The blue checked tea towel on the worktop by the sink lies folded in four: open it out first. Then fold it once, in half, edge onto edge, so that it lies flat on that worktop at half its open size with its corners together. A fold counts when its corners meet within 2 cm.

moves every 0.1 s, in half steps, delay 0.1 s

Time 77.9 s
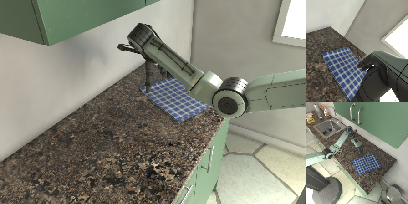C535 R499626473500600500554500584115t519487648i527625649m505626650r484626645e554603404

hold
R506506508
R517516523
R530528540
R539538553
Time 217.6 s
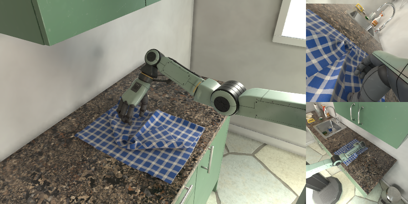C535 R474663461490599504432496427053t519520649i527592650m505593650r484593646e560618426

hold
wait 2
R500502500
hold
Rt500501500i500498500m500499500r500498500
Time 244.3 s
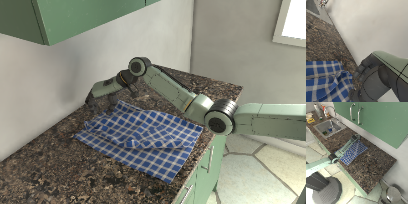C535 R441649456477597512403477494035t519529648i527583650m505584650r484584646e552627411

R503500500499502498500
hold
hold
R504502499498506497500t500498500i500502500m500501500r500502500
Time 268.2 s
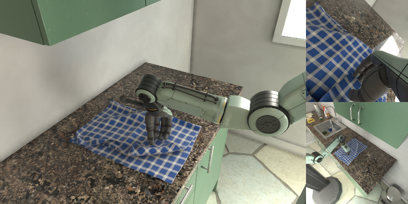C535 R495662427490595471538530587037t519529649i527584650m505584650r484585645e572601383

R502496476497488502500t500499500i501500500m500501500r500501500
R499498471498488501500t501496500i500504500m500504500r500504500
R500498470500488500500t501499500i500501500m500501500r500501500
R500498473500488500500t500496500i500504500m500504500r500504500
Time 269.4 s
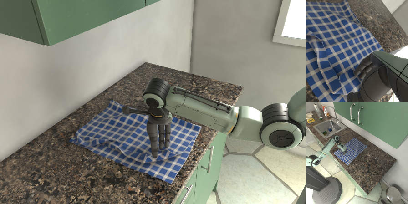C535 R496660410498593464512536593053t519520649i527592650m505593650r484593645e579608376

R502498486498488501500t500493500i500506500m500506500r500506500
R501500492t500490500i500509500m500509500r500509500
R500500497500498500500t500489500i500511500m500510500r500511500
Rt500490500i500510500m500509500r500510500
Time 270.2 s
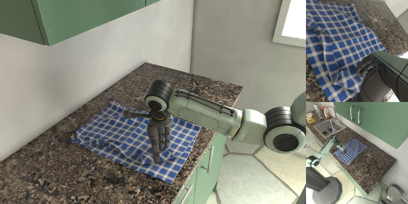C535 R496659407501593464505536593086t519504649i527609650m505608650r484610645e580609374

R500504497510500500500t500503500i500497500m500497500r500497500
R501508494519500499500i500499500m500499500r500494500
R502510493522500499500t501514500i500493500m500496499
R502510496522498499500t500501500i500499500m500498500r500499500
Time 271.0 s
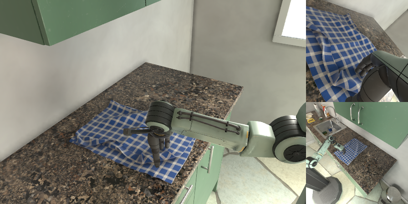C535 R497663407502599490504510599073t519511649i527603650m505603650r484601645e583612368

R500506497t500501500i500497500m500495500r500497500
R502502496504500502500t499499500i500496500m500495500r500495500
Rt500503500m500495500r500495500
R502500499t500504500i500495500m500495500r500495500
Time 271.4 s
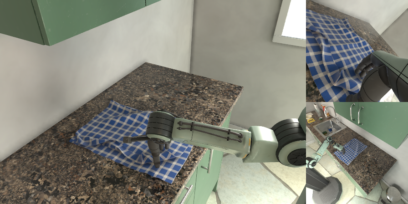C535 R497664407501600498504502600063t519516649i527597650m505598650r484597645e584612365

R500500497t500504500i500495500m500495500r500496500
R499502496502500499500i500495500m500495500r500495500
Rt500504500i500494500m500495500r500495500
R500500497t500504500i500494500m500495500r500495500
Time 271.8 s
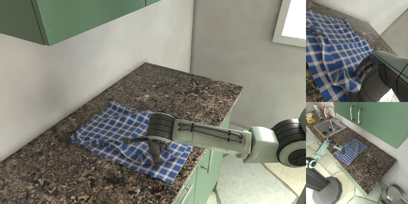C535 R497664406502600499504501600053t519520649i527592650m505592650r484592646e584612365

R499498496t500504500i500495500m500495500r500496500
R501498494t500504500i500495500m500495500r500495500
R501498494t500504500i500496500m500495500r500496500
R500500493t500504500i500495500m500495500r500495500
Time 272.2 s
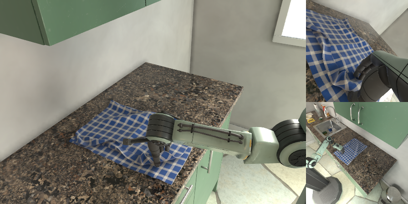C535 R497664405502600499504501600042t520525649i527585650m505585650r484586645e584612365

R500498493503500500500t500505500i500496500m500496500r500496500
R501498494t500505500i500495500m500496500r500496500
R501498494t500505500i500496500m500496500r500496500
R500498493t500505500i500495500m500495500r500496500
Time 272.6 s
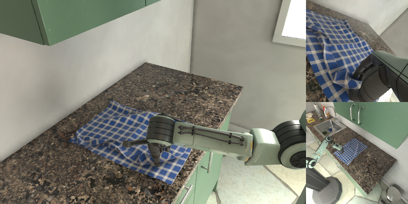C535 R497663404502600500504500600031t520530649i527580650m505580650r484581645e584613364

R500498493502500499500t500505500m500496500r500496500
R498500494t500505500i500495500m500496500r500495500
R498500494t500505500m500496500r500496500
R501500494501500502500t500505500i500495500m500495500r500495500
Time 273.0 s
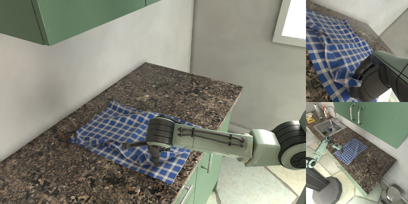C535 R497663402502600501504499600020t520536649i527575650m505575650r484575646e584612363

R501500494t500505500m500496500r500496500
R501500494t500506498i500495498m500498499r500496500
R500498493t501519494i500488496m500495498r500494500
R500500493502498499500t503529488i499483493m500492496r500494500
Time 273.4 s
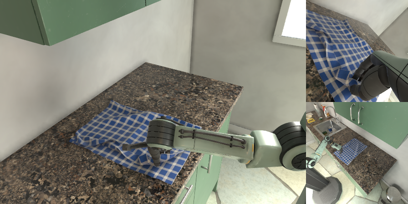C535 R497663401501600501504499600008t520543648i527569649m505570649r484570646e584613363

Rt503527489i499484494m500491497
R499500496
R500500497i500484494r500499500
Rt504524489i500482493m501495498r500498500
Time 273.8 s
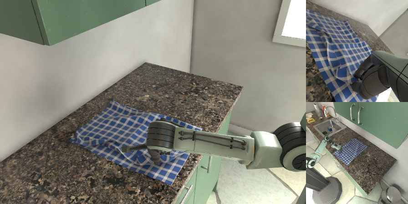C535 R496663400502600502503498600000t520550646i527567649m505565648r484565646e584613362

hold
Rt503524489m501495498r500498500
Ri497482493m500495498r500498500
hold
Rt503525489i498481493m500494498
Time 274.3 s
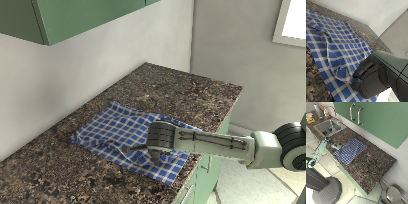C535 R497663400502600502503498600000t520550646i528567649m506564648r484563646e585613362

hold
Rr500499500
Rt504527488i498480492m501494497r500498500
hold
Rm501493497
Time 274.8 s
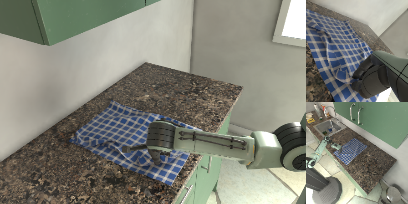C535 R497663400502600502503498600000t520550647i528566650m506563648r484561646e585613362

Rm500493497
R500494500t504528487
R501482504i498480491r500499500
R501468509498498501500
R502454513497496502500
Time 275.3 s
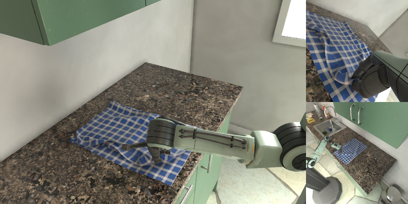C535 R497661401502600502503498600000t520550647i530565650m505562648r484560646e584613362

R501444519497494502500
R502442523498494501500m501493497
R502442526500494500500
R500444527500494500500
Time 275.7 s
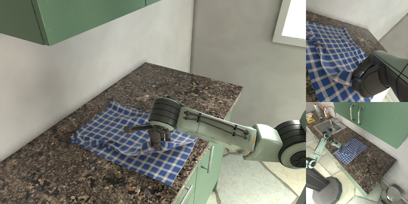C535 R497648405500600500498500600000t520551647i532565650m505563648r484560646e585613364

R501446529500494500500
R501446532500494500500
R501450532500496500500
R501458529502496499500
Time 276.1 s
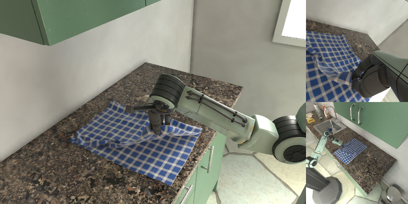C535 R497636412500600500494500600000t520551647i532565650m505563648r484560646e583611367

R499468523
R499478516500498500500
R500484510
hold
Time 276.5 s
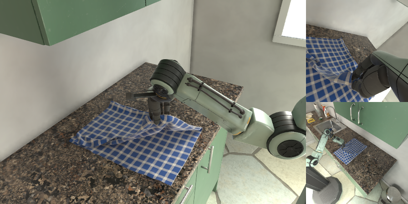C535 R497630416500600500492500600000t520551647i532565650m505563648r484560646e580610370

hold
R500500500
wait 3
R504510495
R506524488
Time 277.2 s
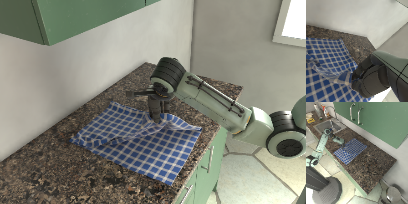C535 R497629417500600500492500600000t520551647i532565650m505563648r484560646e580609370

R509538479
R512548472
R512552472
R511554475
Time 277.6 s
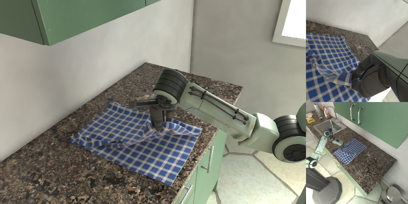C535 R499637413500600500492500600000t520551647i532565650m505563648r484560646e584612368

R508554474
R508556474
R508554477
R508554477
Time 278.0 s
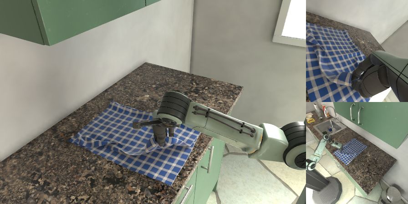C535 R501649407500600500492500600000t520551647i532565650m505563648r484559646e590615365

R503546480
R502540486
R501528492
R501520494
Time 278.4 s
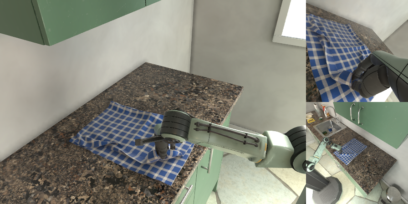C535 R502660403500600500492500600000t520551647i532565650m505563648r484559646e593617363

hold
hold
R500500500
hold
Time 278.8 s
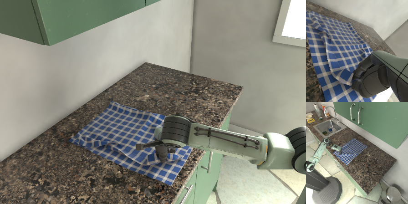C535 R502663402500600500492500600000t520551647i532565650m505562648r484559646e593617363

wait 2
Rt503524489i495483492m500495497r500501500
Rt501511495i495492496m500500499r500506500
Rt500496501i497502499m500507501r500508500
Rt500490502i498506500m500509502r500508499
Rt501488503i499506500m500508502r500508500
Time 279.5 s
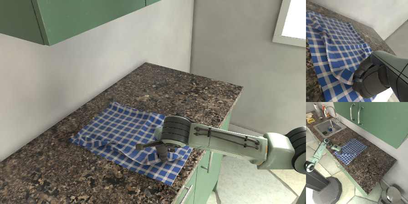C535 R502663402500600500492500600000t518549647i528567650m505567649r484566646e593617363

Ri499505500
Rt500497500i499502500m500501500
hold
Rt500499499i500502500m500501499r500503500
Rt500497500i500503500m500503500r500504500
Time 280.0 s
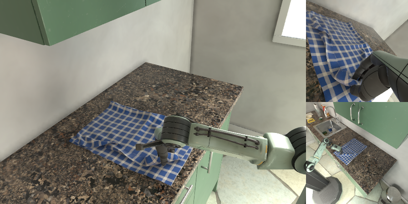C535 R502663402500600500492500600014t519540649i527573650m505572650r484572646e593617363

Rm500503500
hold
R500498500t500497500i500502500m500503500r500503500
R500494500i500502500
R500488500t500497500i500503500m500503500
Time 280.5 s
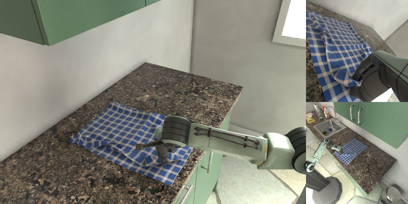C535 R502663402500600500492500600020t519537649i527576650m505576650r484576646e593617363

R502482499t500495500i500505500m500505500r500505500
R501472502500498500500t500497500i500503500m500502500r500503500
R500464507500496500500t500495500i500505500m500505500r500505500
R501466514500492500500t500493500i500507500m500507500r500507500
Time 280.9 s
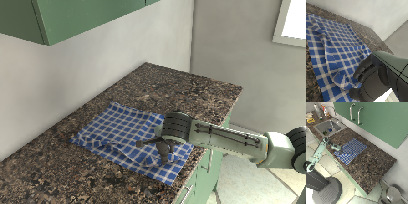C535 R502658402500600500491500600030t519532649i527580650m505580650r484581646e593617363

R500474520500486500500t501491500i500509500m500509500r500509500
R500484520500486500500
R502490516500488500500
R501494509t500499500
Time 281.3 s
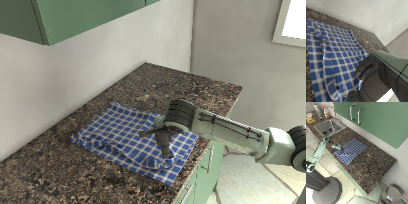C535 R502653406500600500483500598046t520524649i527589650m505589650r484590646e594617364

R501498504
hold
hold
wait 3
R500502500
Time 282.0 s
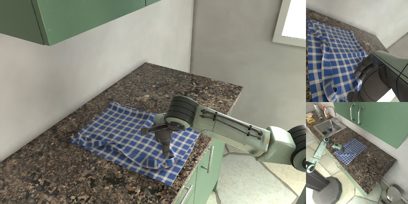C535 R502652407500600500480500598048t520523649i527590650m505590650r484591646e594617365

hold
hold
hold
R499502498493498498500
R495504496486496495500
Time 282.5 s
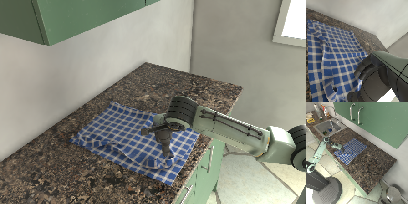C535 R502652407500600500480500598048t520523649i527590650m505590650r484591646e594617365

R489508498480494493500
R486510498474494492500
R488510497471494491500
R488510497471494491500
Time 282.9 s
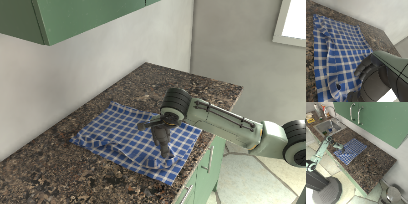C535 R500654406505599485477515596048t520523649i527590650m505590650r484591646e590615368

R488512497471494491500
R490512497471494491500
R493516498482496496500
R495522496494498499500
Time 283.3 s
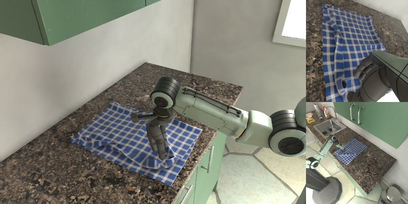C535 R498657404513593464474538589048t520523649i527590650m505590650r484591646e583611374

R498522497
R500514497
R504506492
R507502482
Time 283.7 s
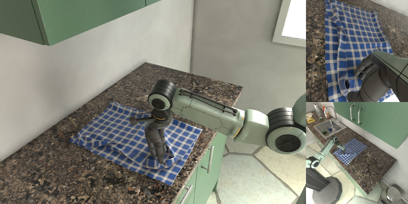C535 R497661403514591462474540588048t520523649i527590650m505590650r484591646e582610374

R509500471
R510500460
R513500456
R514500458
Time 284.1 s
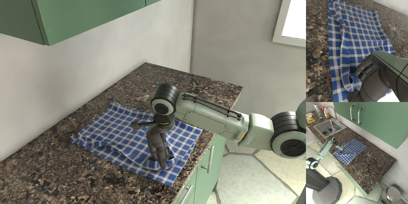C535 R499661397513592462473540588048t520523649i527590650m505590650r484591646e585612371

R515500459
R515500459
R512498459
R511498457
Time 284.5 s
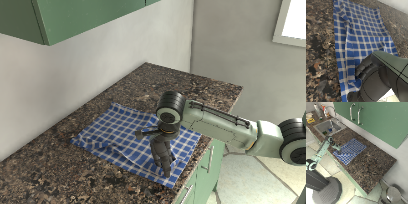C535 R502661388513592463474540588048t520523649i527590650m505590650r484591646e589615367

R514500458
R514500458
R513500461
R512500459
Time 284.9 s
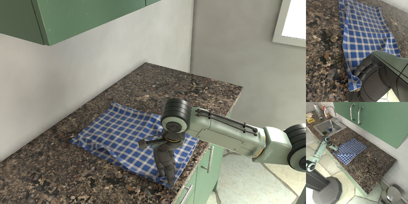C535 R505661379513592463473540588048t520523649i527590650m505590650r484591646e592616364

R512498459
R512496462
R508480477500498500500
R503462498501496502500
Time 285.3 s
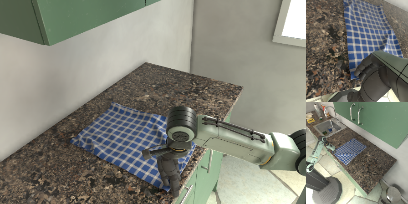C535 R507660370513592463473540588048t520523649i527590650m505590650r484591646e595617361

R495462521508490504500
R490472537512486506500
R489478545515484507500
R489480545515484507500
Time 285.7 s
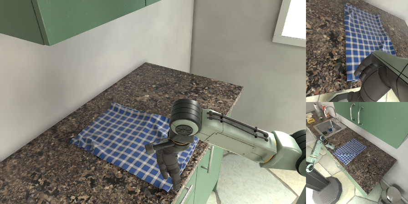C535 R507653374513594469466534588048t520523649i527590650m505590650r484591646e594617361

R491484539513486508500
R494486532510488507500
R497490522508492504500
R496494515505496504500
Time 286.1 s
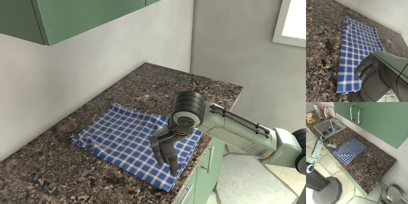C535 R504649383511597479455523586048t520523649i527590650m505590650r484591646e595618362

R496498508504498502500
hold
R500498500
hold
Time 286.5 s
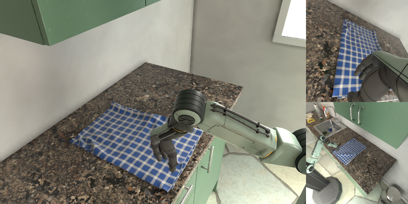C535 R504649385510598482453520586048t520523649i527590650m505590650r484591646e596618363

R502500499498496501500t500502500i500498500m500498500r500498500
R502500499498478504500t500506500i500495500m500494500r500494500
R500500500496458508500t500509500i500492500m500491500r500491500
R500500500493440510500t500510500i500490500m500495500r500494500
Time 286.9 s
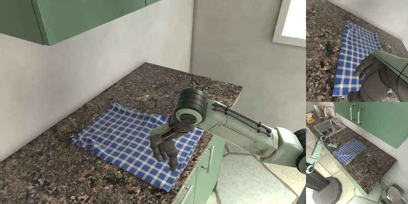C535 R504648385510598482446520582044t520525649i527588650m505588650r484589646e597618363

R501500502492430513500t500504500i500495500m500495500r500494500
R501500502491428514500t500503500i500495500m500496500r500495500
R500500500491428514500t500504499i500497499m500497499
R500500500492426516500t499500500i500499500m500499500
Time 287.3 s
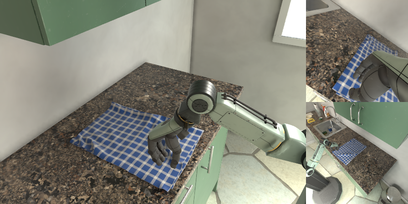C535 R504649385511598482412518545028t520533649i527580650m505580650r484580646e603620366

R501500502491428514500t500501500i500499500m500499500
R501500502492428513500t500507498i500496499m500497499
R500500500492428513500t500501500i500499500m500499500
R500500500491434511500i500501500
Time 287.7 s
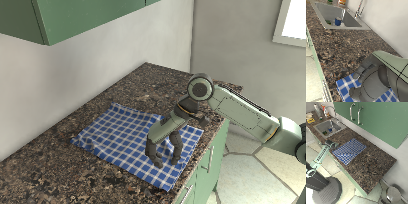C535 R504648385510598483401509490023t520536648i527577650m505578650r484578646e602619371

R498500501491440511500t500496501
R499502496498456507500
R499506488504474502500
R497510480510480503500
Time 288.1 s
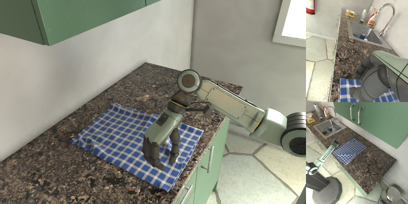C535 R504649385510598484414500448024t520535648i527578650m505578650r484578646e596616377

R496514474514476505500
R493518470515472504500
R494518472515472504500
R496516474515472504500
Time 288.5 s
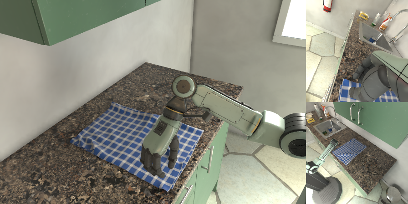C535 R503652380510599495425504433024t520535648i527578650m505578650r484578646e593615375

R497516475515472504500
R495518476515474504500
R497524480512478503500
R498528487507486502500
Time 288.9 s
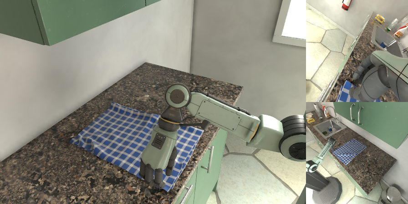C535 R501656375506599508441511420024t520535648i527578650m505578650r484578646e591615372

R499532491
R500528497
R500520500
R500512500
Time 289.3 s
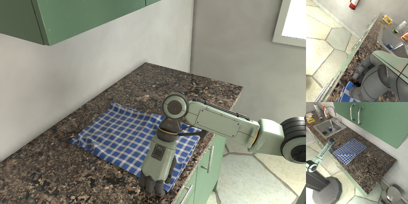C535 R501663373505599512446513417024t520535648i527578650m505578650r484578646e592615371

hold
hold
R502504503498500501500i500501501
R504504505498500504500
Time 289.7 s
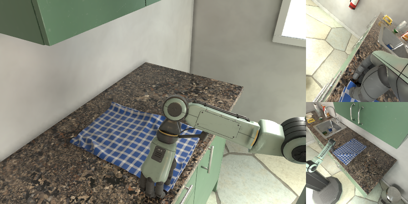C535 R501664373505599512446512417024t520535648i527577649m505578650r484578646e592616371

R506504505
R508504507
R510506510
R512506513i501499500
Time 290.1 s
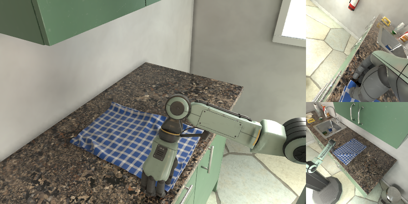C535 R502664374503599510446510417025t520535648i527579650m505578650r484578646e593616371

R513506515
R513506515
R512506513
R510506510i500498500
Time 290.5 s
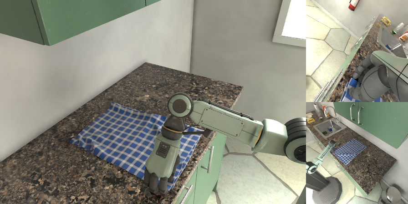C535 R504664376502599510446510417025t520535648i528579650m505578650r484578646e595617371

R509506509
hold
R504506505i499498499
hold
